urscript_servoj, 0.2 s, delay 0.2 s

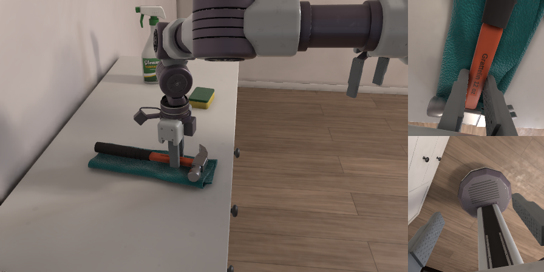R joints 115 1 -97 133 -68 14 -137, 309 14 1011, 0 0 -100, 0 -100 0, 104. L joints 91 52 -115 77 -67 6 -29, 523 425 845, 0 -1 -100, 58 -81 1, 21. Torso joints 741. Camera -102 860 1394, 65 -54 -53, -64 -77 1
servoj([2.0027, 0.0190, -1.6976, 2.3131, -1.1907, 0.2364, -2.3994]) # right
rq_move(0) # right
servoj([1.5926, 0.9041, -2.0004, 1.3372, -1.1620, 0.1048, -0.4988]) # left
rq_move(203) # left
set_torso([0.741])

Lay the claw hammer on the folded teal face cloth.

servoj([2.0026, 0.0191, -1.6976, 2.3144, -1.1905, 0.2356, -2.3983]) # right
servoj([1.5744, 0.8994, -2.0006, 1.3252, -1.1457, 0.1017, -0.5035]) # left
rq_move(255) # left
